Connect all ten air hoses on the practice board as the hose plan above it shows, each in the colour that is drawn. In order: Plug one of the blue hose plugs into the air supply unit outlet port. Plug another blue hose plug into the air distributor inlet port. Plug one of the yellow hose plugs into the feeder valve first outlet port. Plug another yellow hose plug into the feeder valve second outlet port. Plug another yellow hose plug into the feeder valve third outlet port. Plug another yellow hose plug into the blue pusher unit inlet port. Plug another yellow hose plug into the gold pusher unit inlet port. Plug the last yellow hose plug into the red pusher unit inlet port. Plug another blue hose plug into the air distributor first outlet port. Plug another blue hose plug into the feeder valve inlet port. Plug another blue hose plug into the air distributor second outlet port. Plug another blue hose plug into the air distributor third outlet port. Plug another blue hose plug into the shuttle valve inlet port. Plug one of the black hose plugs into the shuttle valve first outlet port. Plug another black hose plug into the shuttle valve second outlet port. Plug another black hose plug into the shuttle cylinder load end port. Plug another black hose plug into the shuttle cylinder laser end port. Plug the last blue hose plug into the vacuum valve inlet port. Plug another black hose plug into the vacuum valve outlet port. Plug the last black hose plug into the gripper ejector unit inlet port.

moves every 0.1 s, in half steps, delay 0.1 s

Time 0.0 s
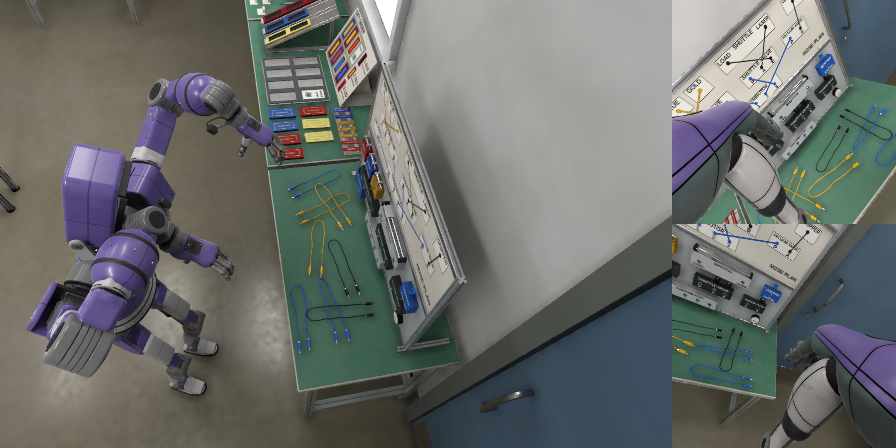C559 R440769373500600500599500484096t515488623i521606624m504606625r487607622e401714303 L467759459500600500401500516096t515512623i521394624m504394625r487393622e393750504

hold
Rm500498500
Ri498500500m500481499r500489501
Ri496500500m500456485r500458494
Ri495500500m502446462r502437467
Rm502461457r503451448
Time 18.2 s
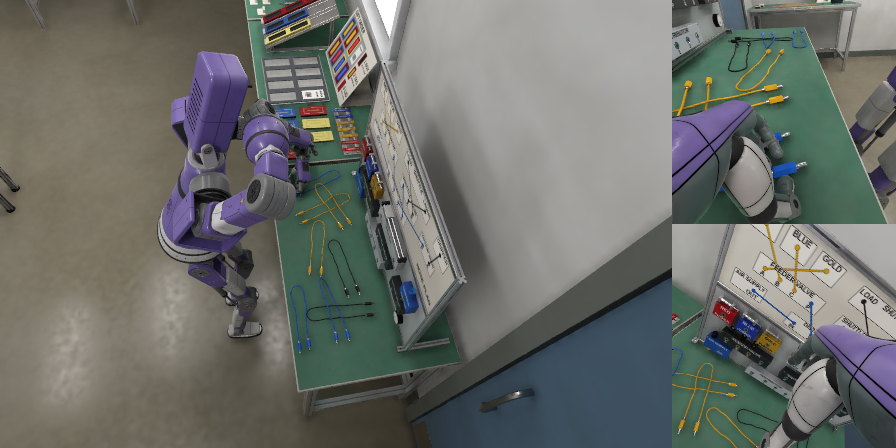C559 R494769471500600500598500519072t515488623i515606624m506544574r490540566e482714392 L487894529456587477453500588012t517472606i518434608m507456574r490460566e430833556

L500508500
L500508500
L500500500
Lt500501500
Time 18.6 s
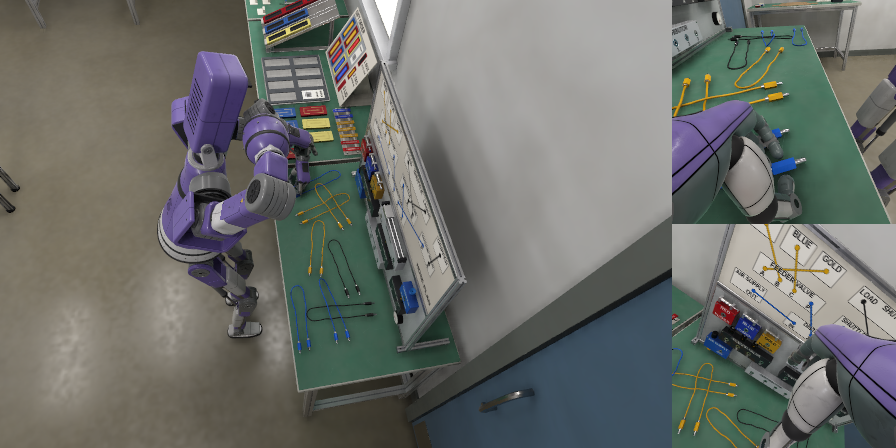C559 R494769471500600500598500519072t515488623i515606624m506544574r490540566e482714392 L487896529456587477453500588012t517472606i518434607m507456574r490460566e430833555

hold
hold
hold
hold
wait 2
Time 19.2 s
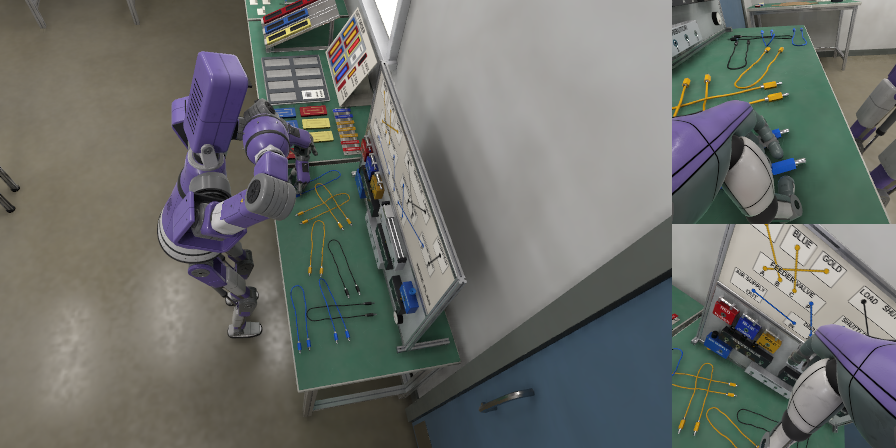C559 R494769471500600500598500519072t515488623i515606624m506544574r490540566e482714392 L486896529456587477453500588013t517473606i518434608m507456574r490460566e430833556

L500502500
hold
L500502500
Lm500500501
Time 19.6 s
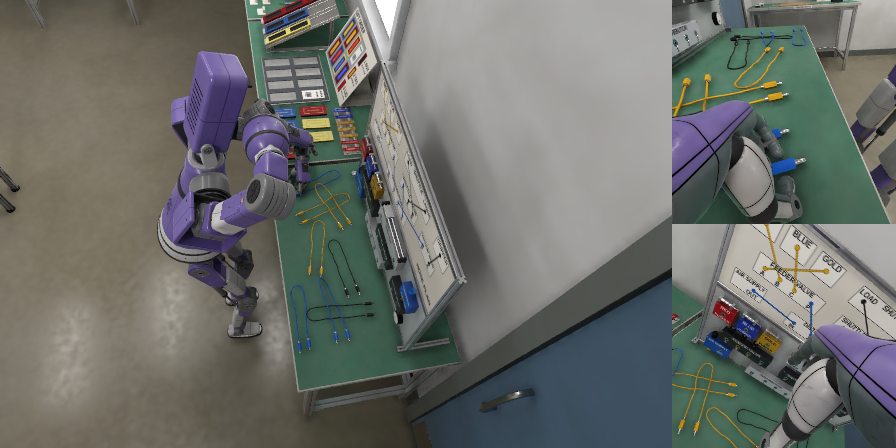C559 R494769471500600500598500519072t515488623i515606624m506544574r490540566e482714392 L486896529456587477453500588013t517473606i518434608m507456574r490460566e430833555

hold
Lm499500501
hold
Lt499499501
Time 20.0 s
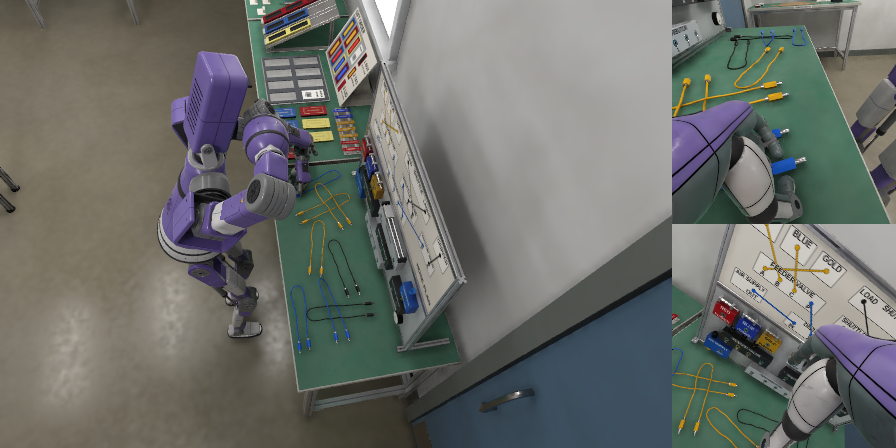C559 R494769471500600500598500519072t515488623i515606624m506544574r490540566e482714392 L487896529456587477453500588013t518473606i518434608m506457574r490460566e430833555

hold
Li499499501
L500504500i499500500
hold
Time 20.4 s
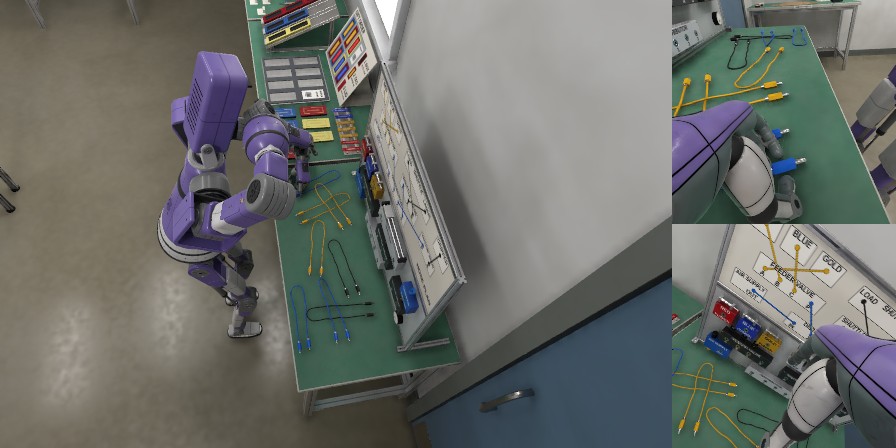C559 R494769471500600500598500519072t515488623i515606624m506544574r490540566e482714392 L487896529456587477453500588012t518472607i517434608m506457574r490460566e430833555

Lt499500500m501500501
Lt500495500i501505500m501500500
L500502500
Li501505500
